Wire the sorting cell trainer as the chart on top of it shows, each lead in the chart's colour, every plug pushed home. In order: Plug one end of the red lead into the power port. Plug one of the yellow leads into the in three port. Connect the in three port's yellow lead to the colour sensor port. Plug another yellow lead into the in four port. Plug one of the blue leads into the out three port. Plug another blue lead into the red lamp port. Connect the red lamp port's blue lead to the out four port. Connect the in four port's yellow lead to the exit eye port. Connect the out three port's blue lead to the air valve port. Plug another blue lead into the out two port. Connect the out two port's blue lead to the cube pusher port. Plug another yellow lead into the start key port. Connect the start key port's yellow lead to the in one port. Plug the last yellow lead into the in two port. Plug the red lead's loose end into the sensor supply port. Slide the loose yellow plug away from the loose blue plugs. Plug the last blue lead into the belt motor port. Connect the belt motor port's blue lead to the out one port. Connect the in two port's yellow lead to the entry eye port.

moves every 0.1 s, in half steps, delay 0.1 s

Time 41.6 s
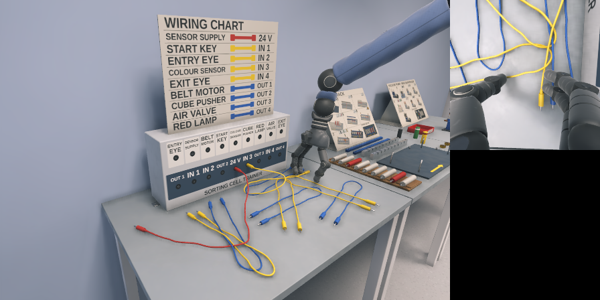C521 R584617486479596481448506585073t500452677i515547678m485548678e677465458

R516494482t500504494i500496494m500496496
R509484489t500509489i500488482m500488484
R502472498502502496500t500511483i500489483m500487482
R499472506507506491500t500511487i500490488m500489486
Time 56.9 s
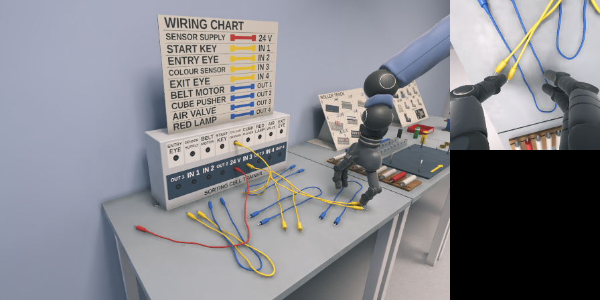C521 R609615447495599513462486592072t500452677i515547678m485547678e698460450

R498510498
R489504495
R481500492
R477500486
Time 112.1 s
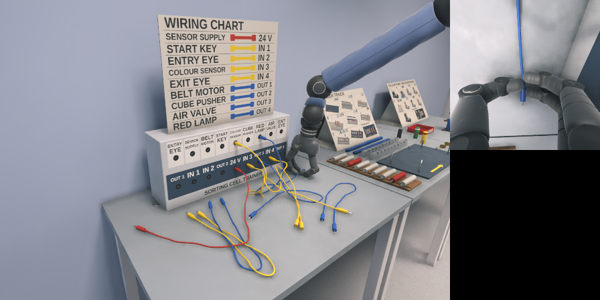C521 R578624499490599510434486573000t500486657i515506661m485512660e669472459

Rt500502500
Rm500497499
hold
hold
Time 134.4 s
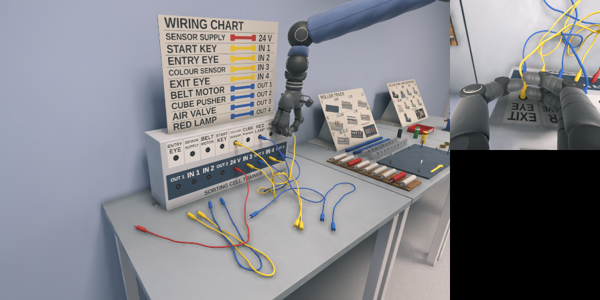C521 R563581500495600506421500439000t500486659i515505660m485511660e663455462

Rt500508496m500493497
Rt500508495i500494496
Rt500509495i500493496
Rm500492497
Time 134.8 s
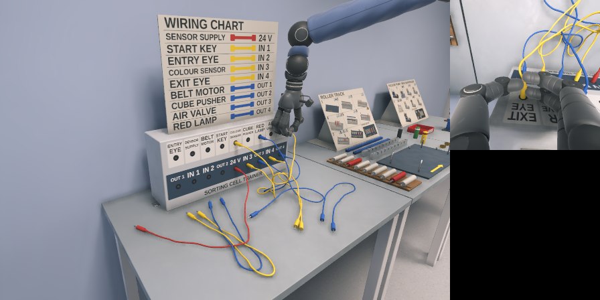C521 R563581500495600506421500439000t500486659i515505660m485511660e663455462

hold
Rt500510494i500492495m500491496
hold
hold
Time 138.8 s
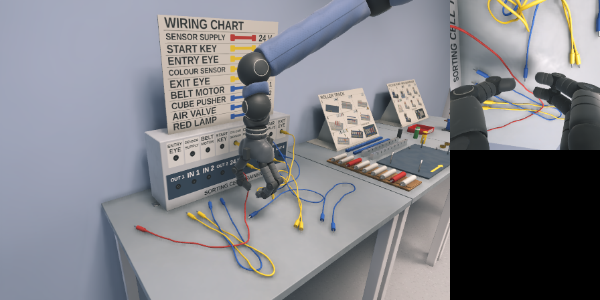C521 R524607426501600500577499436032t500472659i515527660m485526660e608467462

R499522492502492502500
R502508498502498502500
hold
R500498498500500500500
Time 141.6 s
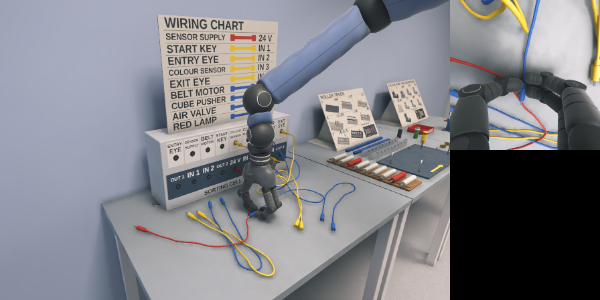C521 R528624429500600500572500430003t500484658i515507660m485512659e611475461

Ri500501500
Rt500503499i500500499m500498499
Rt500504499i500500499
Ri500498499
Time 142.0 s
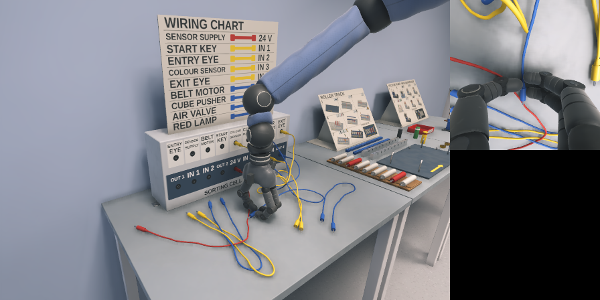C521 R528624429500600500572500430002t500485658i515506659m485512659e611475461

Rm500497499
Rt500504499
hold
hold
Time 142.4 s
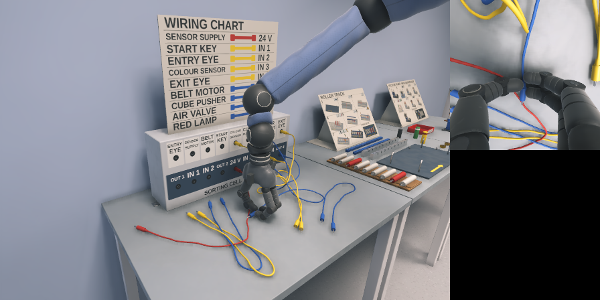C521 R528624429500600500572500430000t500486658i515506659m485512659e611475461

Rt500505498i500496499m500496499
hold
hold
R502496496t500506497i500495498m500494498
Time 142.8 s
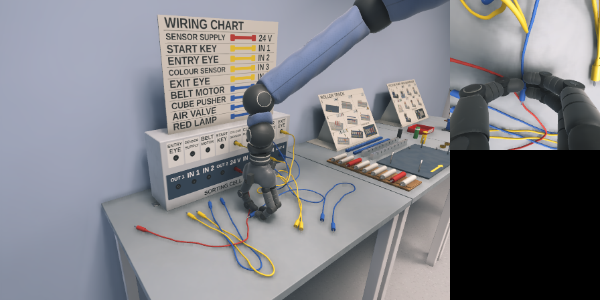C521 R528624429500600500572500430000t500486658i515506659m485511659e611475461

R502490498500502500500t500507497
R502478500500504500500t500506497
R502462502500508500500t500504499i500497499m500497499
R507444507500516502500t500502499i500498499
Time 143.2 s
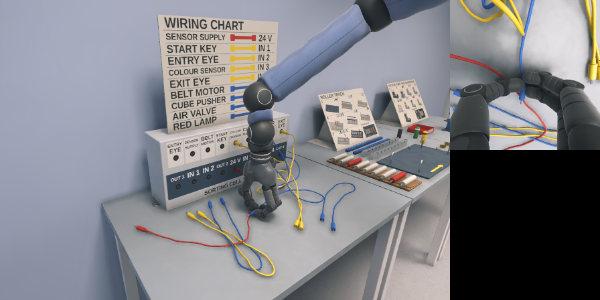C521 R528620429500600500570500428000t500487658i515505660m485511660e613474462

R514430517500528502500
R520416526500540500500e549458512
R525410532500550500500e555454511
R526404538500556500500
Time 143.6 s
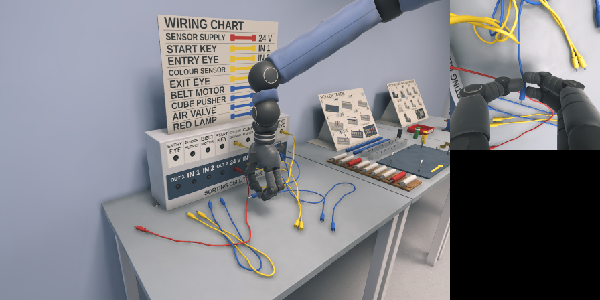C521 R532604435498600500548501412000t500486658i515505660m485511660e623465465

R530406541498558500500
R534410547498560500500
R539420553500560500500
R543434558500558500500e566474498
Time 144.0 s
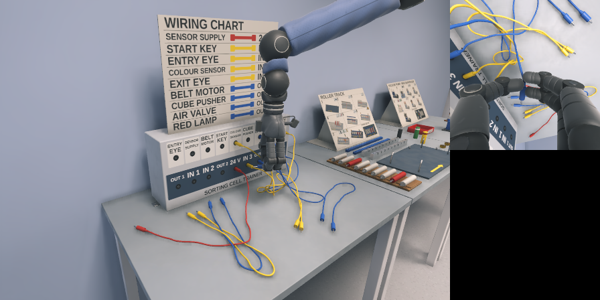C521 R539586445497600500507500400000t500486658i515505660m485511660e639458465

R546446568500558500500e568478496
R553458576500558500500e570484494
R557468579500558502500e572490491
R556476581502558502500e565496490
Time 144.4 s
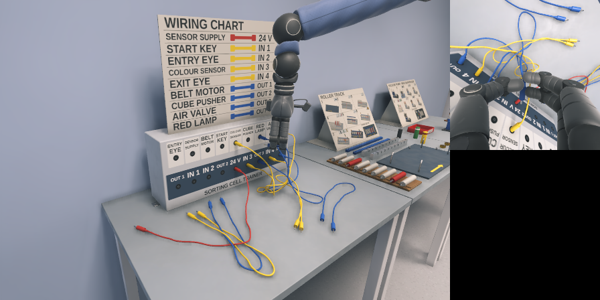C521 R550577461496600501465500406000t500486658i515505660m485511660e654454464

R552482582502558502500e549496491
R537494577502554500500
R520504568502550500500
R503514552502542500500
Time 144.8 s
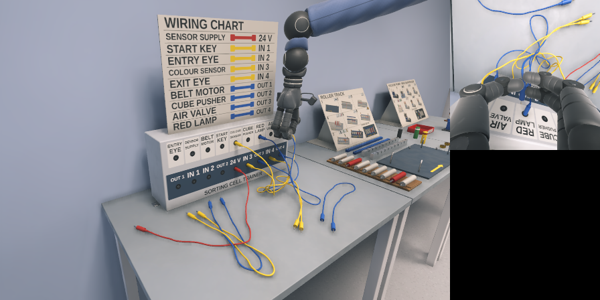C521 R557576478496600503431500428000t500486658i515505660m485511660e661453463

R495518537502530500500
R494514519502518500500
R496510504502508500500
R498504498
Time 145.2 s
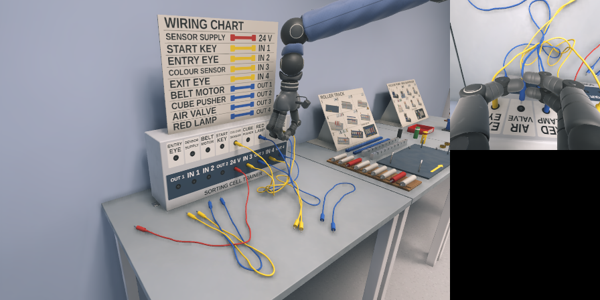C521 R557580483497600504421500439000t500486658i515505660m485511660e659455463

R500500498
R500498498502500502500
hold
hold
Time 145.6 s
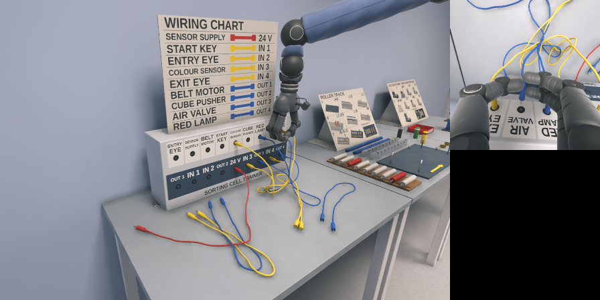C521 R556581484497600505420500439000t500486658i515505660m485511660e659456463

hold
hold
hold
R500494498
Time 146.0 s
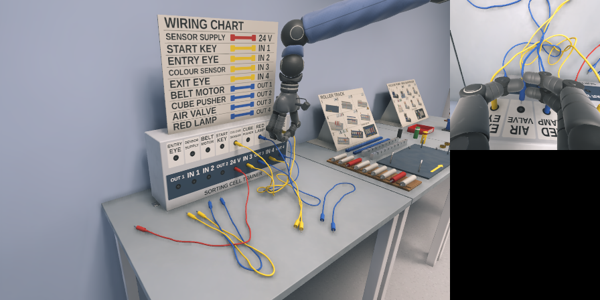C521 R556581484497600505421500439000t500486658i515505660m485511660e659456463

R496494502500498498500
R495494507498496498500
R493496509
R495496509500496500500
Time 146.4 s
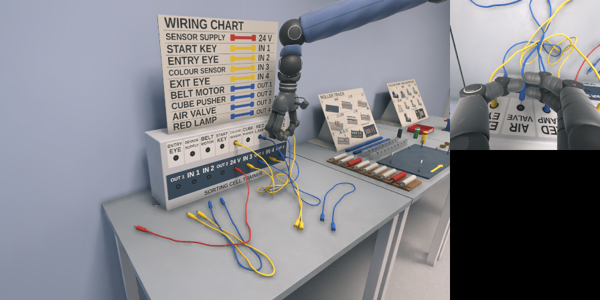C521 R555580485497600503422500438000t500486658i515505660m485511660e657456464

R495496507500496500500
R495496507
R494500505
R494502503
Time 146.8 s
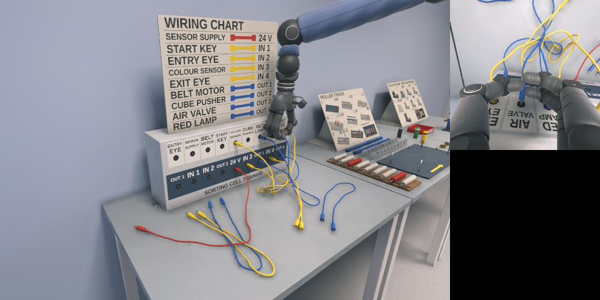C521 R554580487497600503423500437000t500486658i515505660m485511660e656456464

R494500505
R494496505
R497494506
R495492509
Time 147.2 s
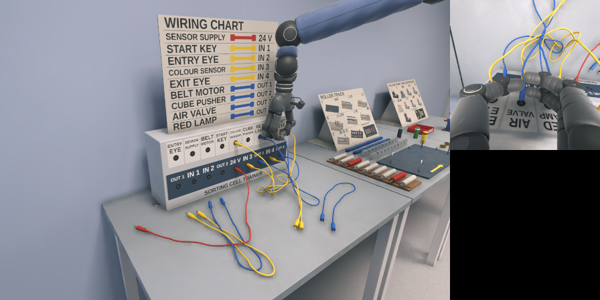C521 R553581488497600503423500437000t500487658i515505660m485511660e655456464

R495494509
R494496505
R496496502
R496494502
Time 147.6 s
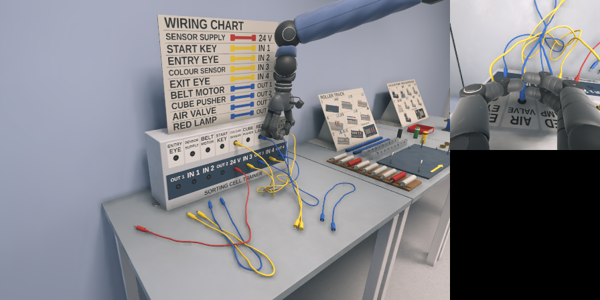C521 R553581489497600503423500437000t500487658i515505660m485511660e654456464

R500496498
hold
hold
hold
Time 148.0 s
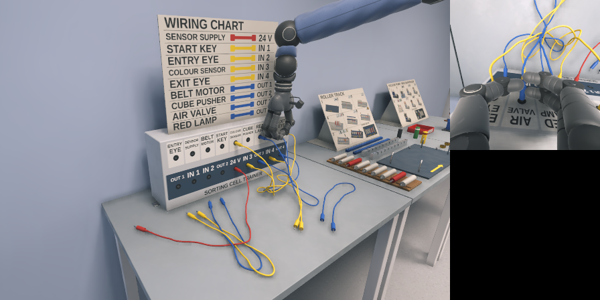C521 R553581489497600503423500437000t500487658i515505660m485511660e654456464

hold
Rt500503499i500497499
R500494498t500504498i500497498
R498492498500498498500i500496498m500496498
R496492500t500505498
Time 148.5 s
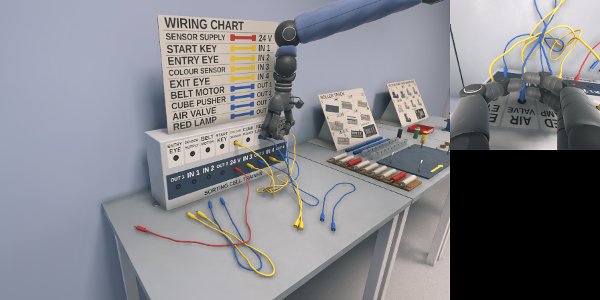C521 R553581489498600503423500436000t500487658i515505660m485511660e654456464

R494494503m500495498
R493494507t500506497i500495497
R491494511m500494497
R489494513t500507496i500494497
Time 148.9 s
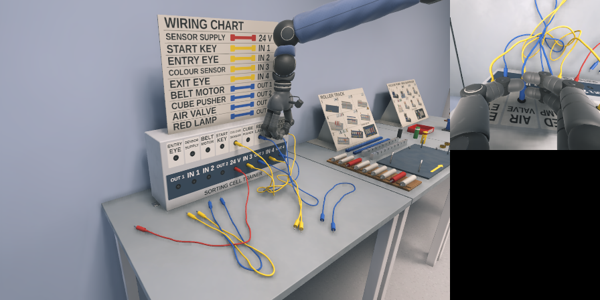C521 R552580490498600503423500436000t500487658i515505660m485510660e652456464

R487494513
R491494509t500508496m500493497
Rt500508495i500493496
Rt500509495m500492496
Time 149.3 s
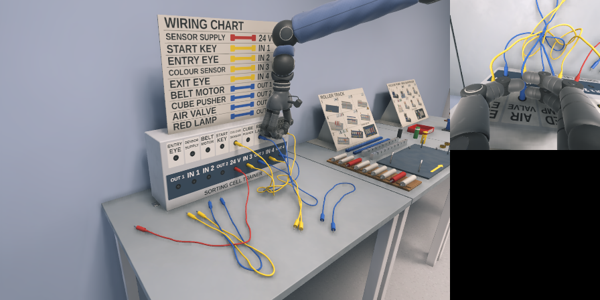C521 R552580491498600503423500436000t500488659i515505660m485511660e652456464

Ri500492496m500491496
hold
Rt500510494i500492495m500490495
hold
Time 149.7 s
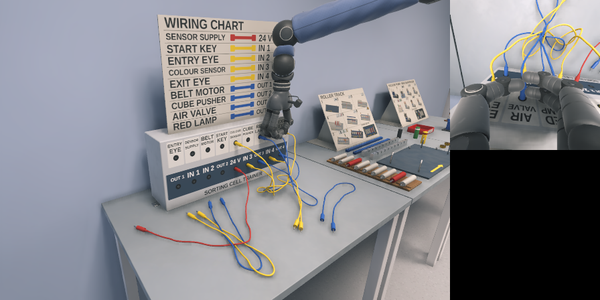C521 R552580491498600503423501436000t500488659i515504660m485511660e652456464

Rt500511493i500491494
hold
Rt500512493i500490494m500489494
hold
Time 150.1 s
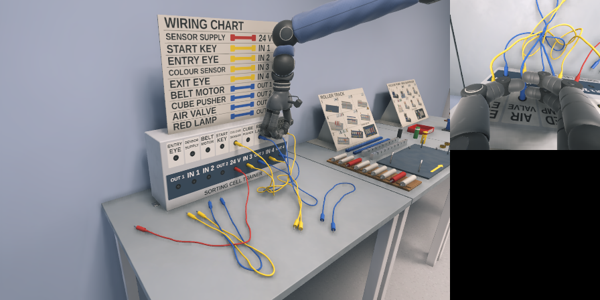C521 R552580491498600503423501436000t500488658i515504660m485511660e652456464

R489494509t500513492i500490493m500488494
Rt500512492
R491494507t500507495i500497496m500494496
R492494505t500498499i500508499m500502499
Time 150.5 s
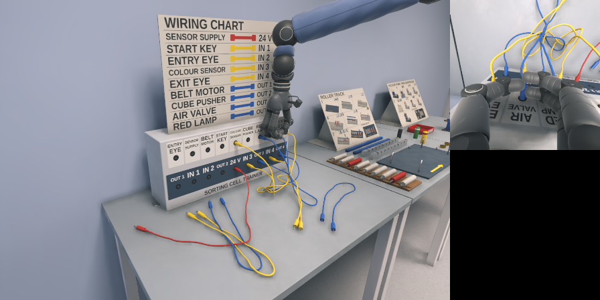C521 R552580491498600503423501436000t500488659i515504660m485511660e652456464

R494494503t500493501i500513500m500506500
R494492501t500492501i500513500m500507500
R496488500t500492501
R498484498t500493501i500503500
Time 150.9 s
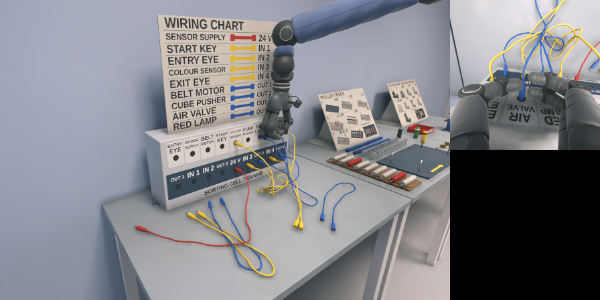C521 R552580490498600503423500436011t500483658i515517660m485517660e652456464

R493476495m500501500
R488470481500500500500t500499500
R474464460500502500500t500502500m500499500
R460466439500504500500t500496500i500506500m500506500
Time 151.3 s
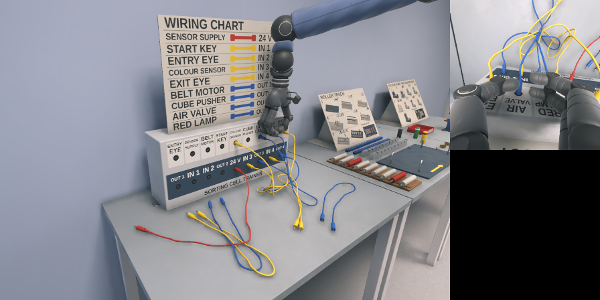C521 R549575487498600503423500436016t500479658i515518660m485518660e652455465

R445476421498506500500t500493500i500509500m500509500e456498506
R435488407496510502500e448502505
R429494402496512502500e442508505
R429496400496514502500e436510502
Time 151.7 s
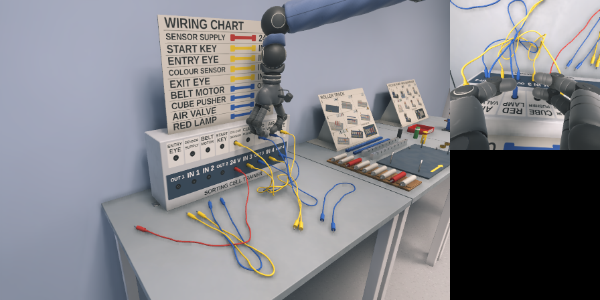C521 R536572469497600502419498442031t500473658i515526660m485526660e642454465

R431506400496514502500e436518502
R429504402496514502500
R435520403496514502500
R434526410496514504500
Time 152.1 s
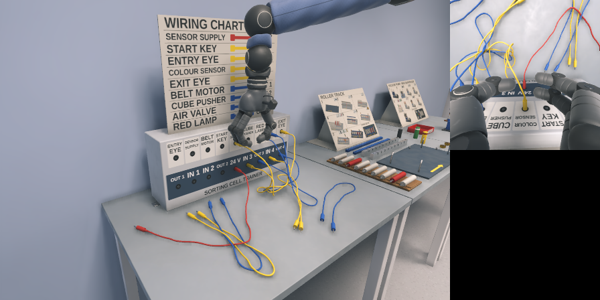C521 R521574449496600500413496451032t500472658i515526660m485527660e627458465

R440548417496514504500
R446564433496514502500e437542490
R452576458496514502500e449544489
R454584484496514504500e461550488
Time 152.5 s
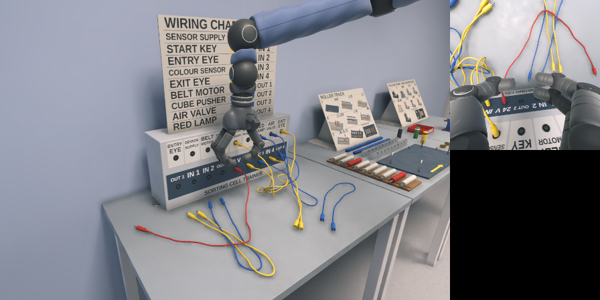C521 R509587435494600498408494460032t500472658i515526660m485527660e613466463

R461590514498514504500
R465586533499512506500
R471576539499510506500
R479560532500508504500
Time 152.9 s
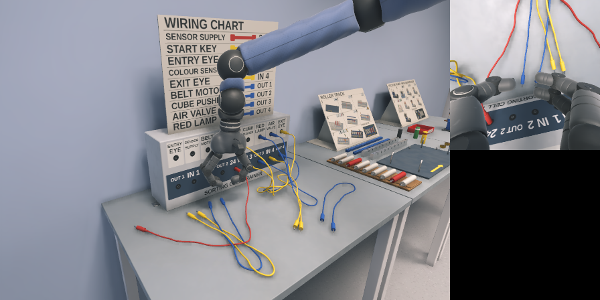C521 R501606440492600496405491469032t500472658i515526660m485527660e607477460

R488538519
R495518509502502502500
R500506504
hold
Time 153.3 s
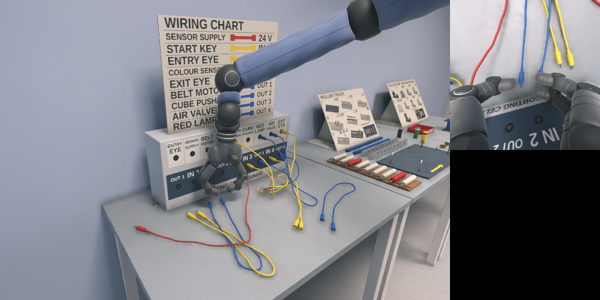C521 R499612442491600497405490471032t500472658i515526660m485527660e605480459

R502500500
hold
R500498498
hold
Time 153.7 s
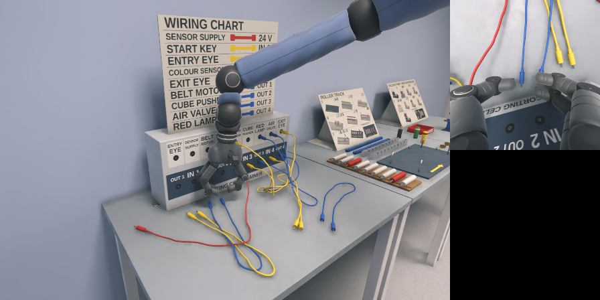C521 R499612443491600497405490471032t500472658i515526660m485527660e605481459

hold
R503504494t500503500i500499500m500498500
R505512489t500506500i500495500m500495500e500506498
R507524485500502502500e498514496
R505528486i500495500m500495500
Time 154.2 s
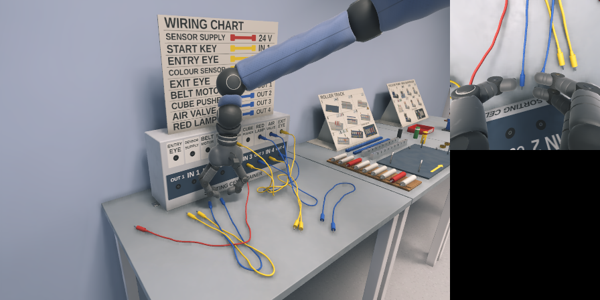C521 R500615441490599497405490471024t500477658i515523660m485523660e605482459

R505530488500500502500t500502500i500495500m500495500
R503526492t500502500i500495500m500495500
R503522494t500502500
R502516496t500499500i500499500m500499500
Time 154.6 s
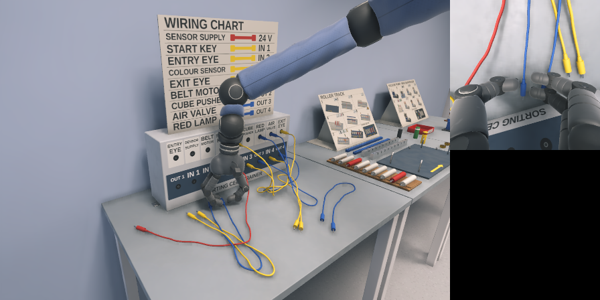C521 R501622440490599497405489471016t500479659i515518660m485518660e605485458

R500510498t500502499i500498499m500498499
R500506498t500500499i500499500m500499500
R500502498t500503499i500498499m500498499
Rt500504499i500496499m500496499
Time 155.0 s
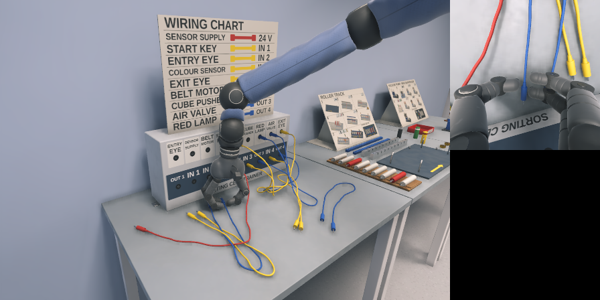C521 R501624440490599497405489471014t500480657i515516659m485517660e605487458

Ri500497499
Rt500504499i500496499m500496499
Rt500504499i500497499m500496499
Ri500497499
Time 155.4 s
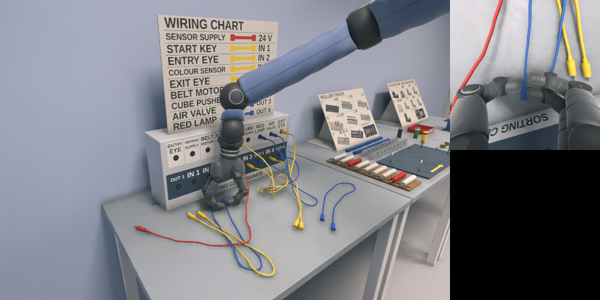C521 R501624440489599497405489471005t500485656i515513658m485512658e605487458

Rt500503499i500497499
Rt500501500i500498500m500499500
Rt500502500m500498500
Ri500498500m500497500
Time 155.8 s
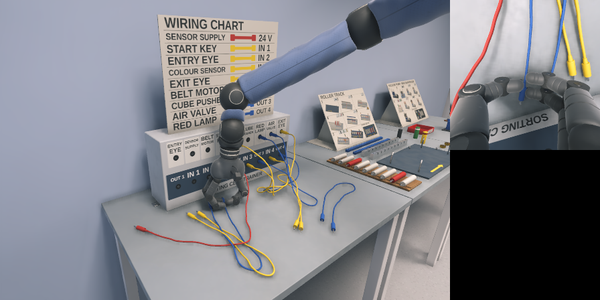C521 R501624440489599497405489471002t500486657i515510658m485511658e605487458

Rt500501500i500499500m500498500
Rt500502500i500498500m500497500
Rt500503499
hold
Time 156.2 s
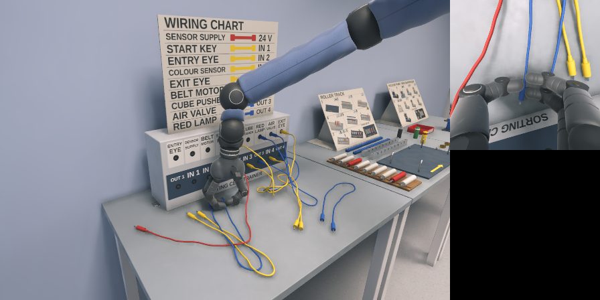C521 R501624440489599497405489471001t500487657i515509658m485511659e605487458

Rm500497499
Rt500503499i500498500m500496499
hold
Rt500504498i500497499
